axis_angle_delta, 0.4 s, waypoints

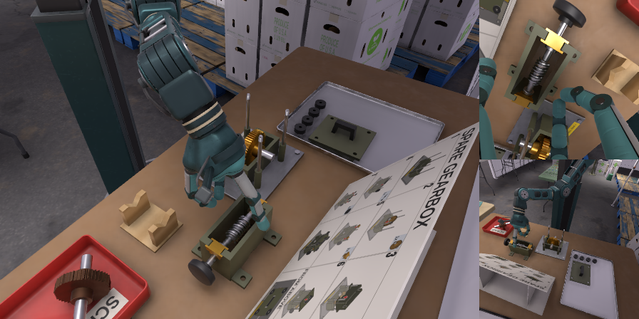R 156 -534 118, 0 0 -100, -69 72 0, 60, tips 0 -94 149, 9 5 152, -9 5 153. Base. Camera 120 -893 571, 14 69 -70, 98 -19 1

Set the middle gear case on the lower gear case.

position: 0.6 -0.2 -5.9; rotation: -0.46 -0.04 -0.89 0.5; gripper: 6.0; thumb: 0.0 0.1 0.1; index: 0.0 0.0 0.0; middle: 0.0 0.1 0.0
base: 0.0 0.0 0.0
